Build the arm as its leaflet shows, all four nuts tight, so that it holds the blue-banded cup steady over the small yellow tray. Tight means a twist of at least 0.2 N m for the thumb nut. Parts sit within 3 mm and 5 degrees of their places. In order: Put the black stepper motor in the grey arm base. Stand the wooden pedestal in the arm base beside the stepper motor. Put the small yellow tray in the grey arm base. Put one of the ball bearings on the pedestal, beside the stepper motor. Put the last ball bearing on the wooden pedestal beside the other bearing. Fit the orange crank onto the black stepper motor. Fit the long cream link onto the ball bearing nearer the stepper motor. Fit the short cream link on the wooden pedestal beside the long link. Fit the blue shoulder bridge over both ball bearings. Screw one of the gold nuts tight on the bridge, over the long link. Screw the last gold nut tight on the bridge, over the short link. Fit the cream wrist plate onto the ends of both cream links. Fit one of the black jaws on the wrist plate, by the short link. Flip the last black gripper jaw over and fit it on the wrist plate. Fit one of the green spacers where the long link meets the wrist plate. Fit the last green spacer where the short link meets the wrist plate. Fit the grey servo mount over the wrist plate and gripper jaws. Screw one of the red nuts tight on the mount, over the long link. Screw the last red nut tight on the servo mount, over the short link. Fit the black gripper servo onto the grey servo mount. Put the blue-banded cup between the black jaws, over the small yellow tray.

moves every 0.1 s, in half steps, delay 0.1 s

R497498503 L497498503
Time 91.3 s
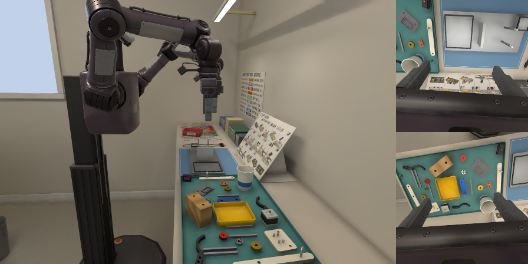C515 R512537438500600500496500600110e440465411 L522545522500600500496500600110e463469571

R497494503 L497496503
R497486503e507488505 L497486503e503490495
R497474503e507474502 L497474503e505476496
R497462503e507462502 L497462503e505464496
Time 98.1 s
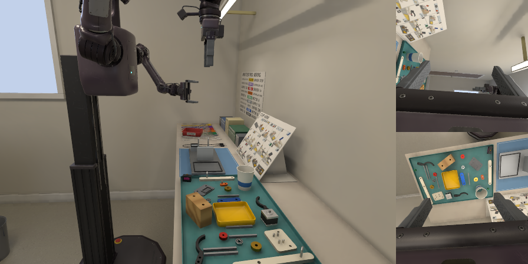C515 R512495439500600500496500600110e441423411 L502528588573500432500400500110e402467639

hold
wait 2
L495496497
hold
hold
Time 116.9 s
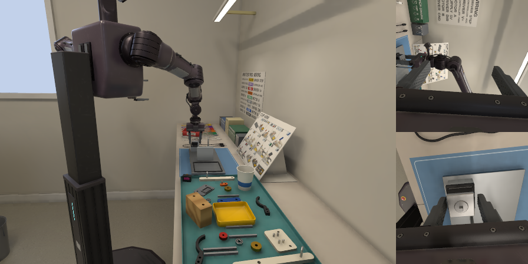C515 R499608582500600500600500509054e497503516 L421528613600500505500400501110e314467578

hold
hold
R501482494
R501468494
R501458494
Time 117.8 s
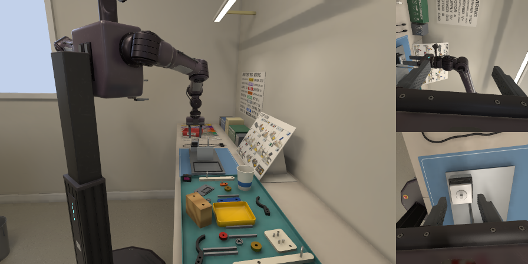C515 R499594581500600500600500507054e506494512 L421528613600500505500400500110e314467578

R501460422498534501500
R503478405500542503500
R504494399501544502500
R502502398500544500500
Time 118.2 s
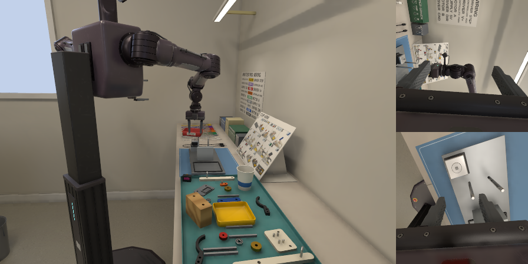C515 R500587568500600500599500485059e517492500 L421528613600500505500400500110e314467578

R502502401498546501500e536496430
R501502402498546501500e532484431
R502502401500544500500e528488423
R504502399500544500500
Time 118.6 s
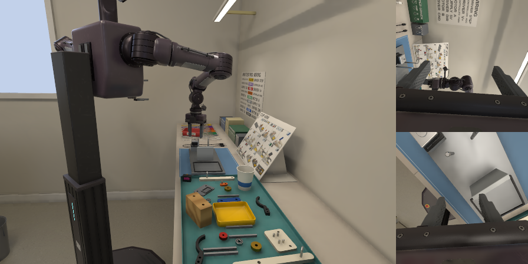C515 R500587546500600500588500453059e527492482 L421528613600500505500400500110e314467578

R504502399498546501500
R504502399498546501500
R504504399500544500500
R504504399500544500500
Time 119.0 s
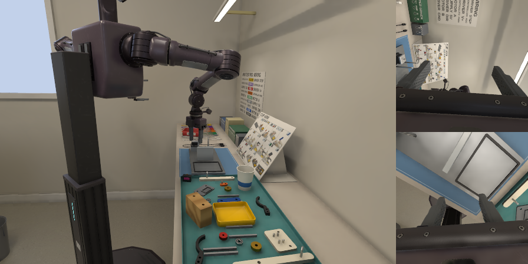C515 R501588524500600500567500425059e531492462 L421528613600500505500400500110e314467578

R504504399498544501500
R502506401498544501500
R502508401500546500500
R502508398500546500500
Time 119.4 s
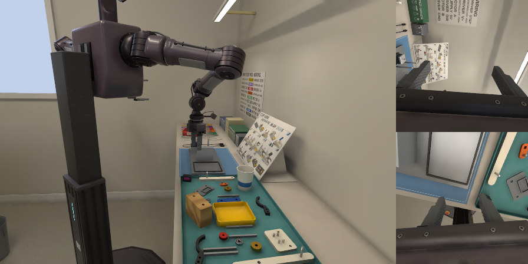C515 R502589503500600500538500407059e529491440 L421528613600500505500400500110e314467578

R502508398500544500500
R502510401500544500500
R503510402500544500500
R502510401500544500500
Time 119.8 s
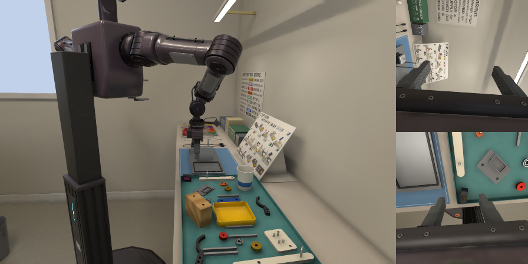C515 R503591481500600500504500400059e520486417 L421527613600500505500400500110e314467578

R502510401500546500500
R502512401500546500500
R502512401500544500500
R502512401500544500500
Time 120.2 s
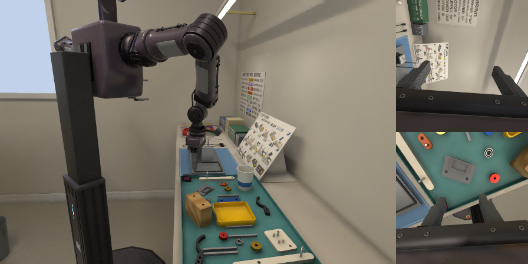C515 R504593460500600500469500405059e506477400 L421527613600500505500400500110e314467578

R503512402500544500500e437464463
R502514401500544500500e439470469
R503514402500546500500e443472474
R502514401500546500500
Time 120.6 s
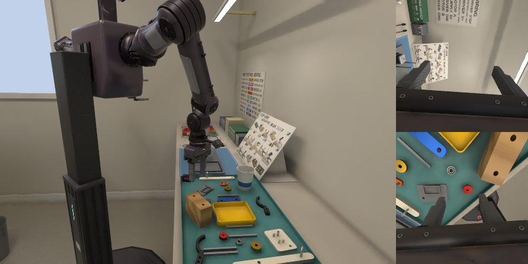C515 R505597435500600500436500423059e488467390 L421527613600500505500400500110e315467578

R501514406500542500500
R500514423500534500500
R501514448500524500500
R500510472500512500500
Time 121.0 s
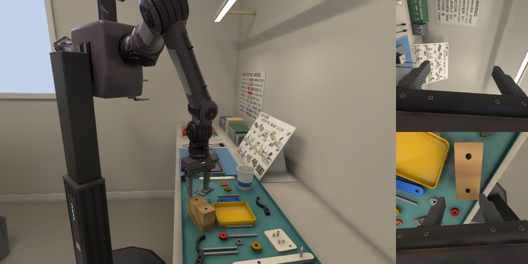C515 R505600417500600500416500445059e483464389 L421527613600500505500400500110e314467578

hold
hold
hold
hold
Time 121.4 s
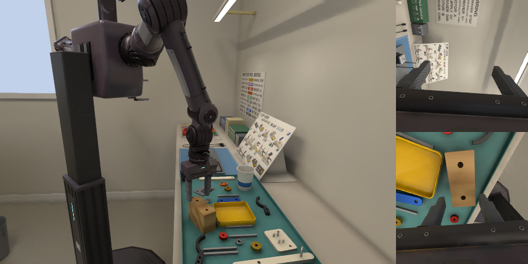C515 R505601415500600500415500448059e483464388 L421528613600500505500400500110e315467578

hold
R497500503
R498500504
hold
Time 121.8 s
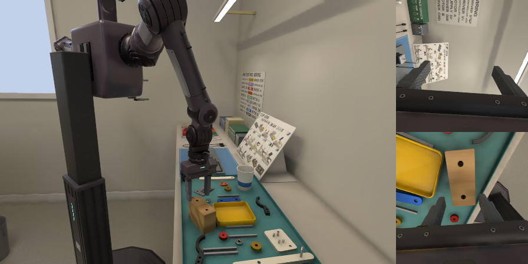C515 R505601415500600500415500448059e483464389 L421527613600500505500400500110e315467578

hold
hold
R505494483
R510490468500502500500
R512498464e490498498
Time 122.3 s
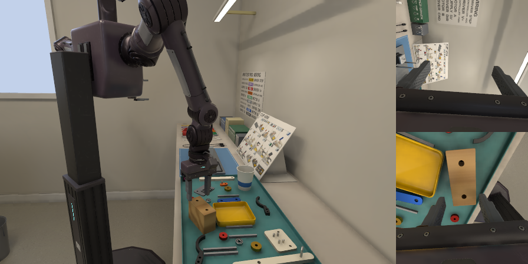C515 R506601415500600500415500448059e483464388 L421528613600500505500400500110e315467578

R512506470e495506497
R506506482e499504498
hold
hold
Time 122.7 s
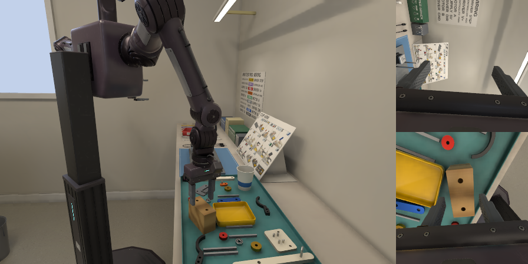C515 R508601409500600500414500448059e481464388 L421527613600500505500400500110e314467578

hold
R499512498
R499524498
R502530499
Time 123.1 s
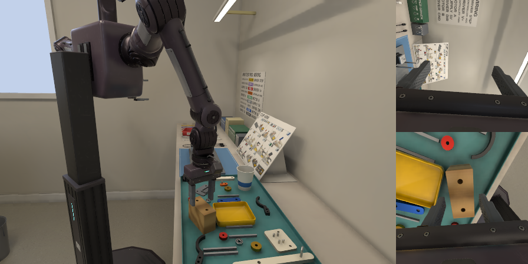C515 R508602409500600500414500448059e482465388 L421528613600500505500400500110e314467578

R500532497
R500526497499500498500
R497516500
R497506500
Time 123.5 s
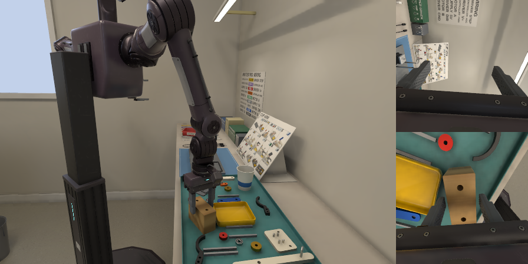C515 R509609408500600500414500448059e488469390 L422527613600500505500400500110e314467578

hold
hold
R499498498500500500493
hold
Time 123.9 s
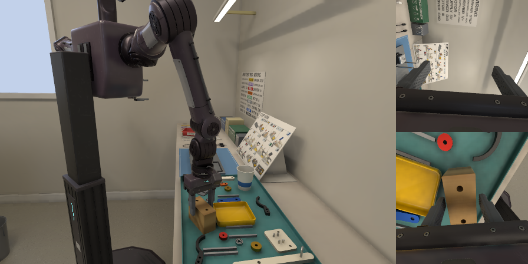C515 R508610408500600499414500448059e488470390 L421528613600500505500400500110e314467578

hold
R497500500500500500493
R497500500500500500493
R500500500500500500493
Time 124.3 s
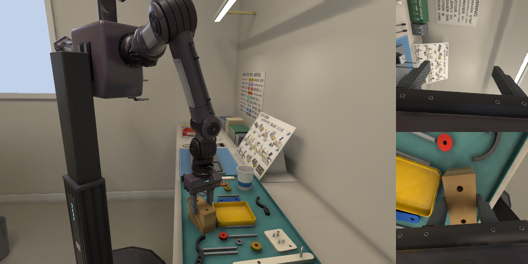C515 R508610408500600499414500448046e488470390 L421528613600500505500400500110e314467578

hold
hold
R499500498502500499493
R499500498502500499504
hold
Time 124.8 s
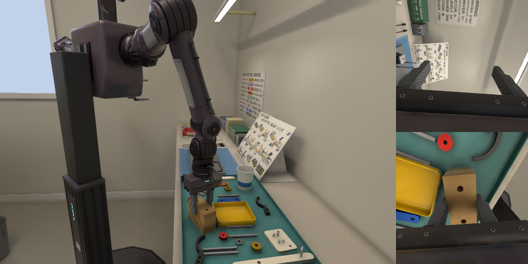C515 R508610409500600499414500448046e488470390 L421528613600500505500400500110e314467578

hold
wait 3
R498472507500498500500
R498446517500496500500e464470490
R497440544500490500500e468472492
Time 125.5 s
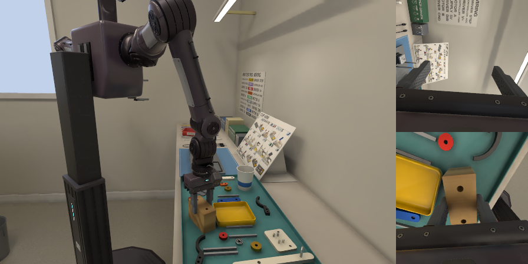C515 R509607409501600500415500448046e487468389 L422528613600500505500400500110e314467578

R496446575500484500500e489486499
R496458593500482500500e508502504
R498470602501480502500
R499476607501478502500
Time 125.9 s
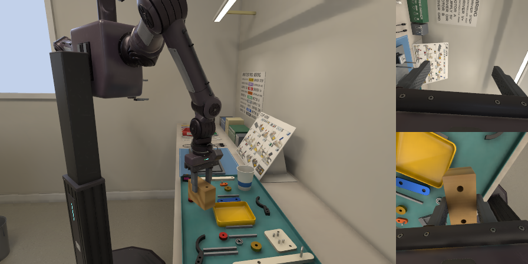C515 R508596424501600499420500439046e483464389 L421528613600500505500400500110e315467578

R499476607500478500500
R496476606500480500500
R496476606500478500500
R496476606501478502500
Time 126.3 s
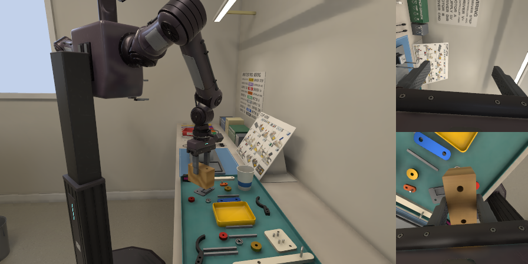C515 R508590450500600499433500426046e499473396 L422527613600500505500400500110e314467578

R496476606501478502500
R496476606500478500500
R497478605502480499500
R497480605502480499500
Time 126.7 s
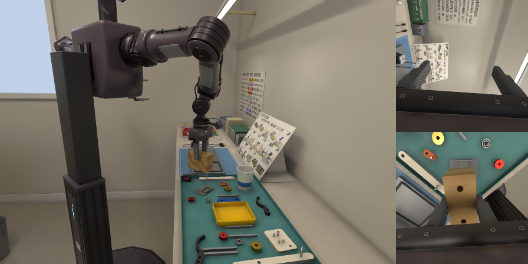C515 R507586471500600500445499417046e512481406 L421528613600500505500400500110e314467578

R496480606500478500500e565532607
R496480606500478500500e556522614
R499482607500478500500
R496484606500478500500e535510616
